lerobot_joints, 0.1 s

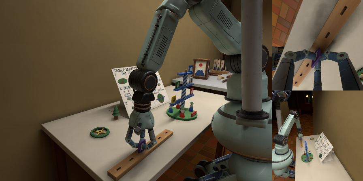R joints -63 41 111 -20 25 77, 172 419 31, -1 0 -100, 100 5 -1, 4, tips 0 -13 133, 7 5 132, -7 4 132. Torso joints 224. Base. Camera -170 825 393, 65 -71 -26, -73 -68 2
{"j1.pos": -62.5, "j2.pos": 40.9, "j3.pos": 110.8, "j4.pos": -20.1, "j5.pos": 25.1, "j6.pos": 77.4, "grip.pos": 3, "thumb_x.pos": 0.0, "thumb_y.pos": -13.0, "thumb_z.pos": 132.6, "index_x.pos": 6.8, "index_y.pos": 4.6, "index_z.pos": 131.9, "middle_x.pos": -7.0, "middle_y.pos": 4.3, "middle_z.pos": 132.4, "t1.pos": 224.0, "forward.pos": 0.0, "left.pos": 0.0, "turn_left.pos": 0.0}

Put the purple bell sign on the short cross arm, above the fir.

{"j1.pos": -62.5, "j2.pos": 40.9, "j3.pos": 110.8, "j4.pos": -20.1, "j5.pos": 25.1, "j6.pos": 77.4, "grip.pos": 0, "thumb_x.pos": 0.0, "thumb_y.pos": -8.2, "thumb_z.pos": 130.1, "index_x.pos": 1.9, "index_y.pos": 0.7, "index_z.pos": 129.2, "middle_x.pos": -2.8, "middle_y.pos": 1.3, "middle_z.pos": 129.2, "t1.pos": 224.0, "forward.pos": 0.0, "left.pos": 0.0, "turn_left.pos": 0.0}
